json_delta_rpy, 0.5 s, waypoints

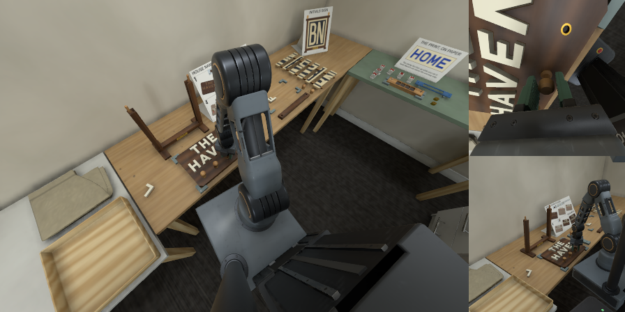R 366 -48 807, -1 0 -100, -73 -68 0, 31. Base. Head -31 60. Camera -3 132 1497, 43 -26 -87, -52 -86 0

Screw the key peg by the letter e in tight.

{"arm": {"position": {"x": 0.5, "y": -0.2, "z": -0.1}, "rotation": {"roll": 0.0, "pitch": -0.1, "yaw": 60.3}}, "base": {"forward": -0.2, "left": 0.0, "turn_left": 0.0}}
